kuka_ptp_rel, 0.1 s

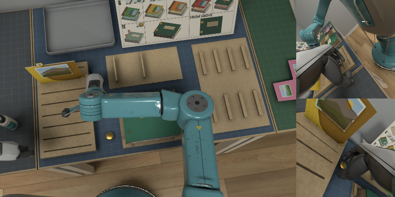R joints 84 16 -86 102 35 -91 88, 540 -15 16, 0 0 -100, 100 -8 0, 40, tips 16 21 124, 24 75 125, 6 76 125. L joints 109 82 -100 135 113 -58 -44, 345 227 94, 0 0 -100, -1 100 0, 23, tips 16 -20 106, 17 -73 107, 6 -44 74. Torso joints 207. Base. Camera 199 -143 979, 29 -4 -95, -14 -99 0

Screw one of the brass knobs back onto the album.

R: PTP_REL {A1 -0.05, A2 0.05, A3 -0.02, A4 0.05, A5 -0.05, A6 0.01, A7 0.02}
R: GRIP(32.3)
L: GRIP(23.2)
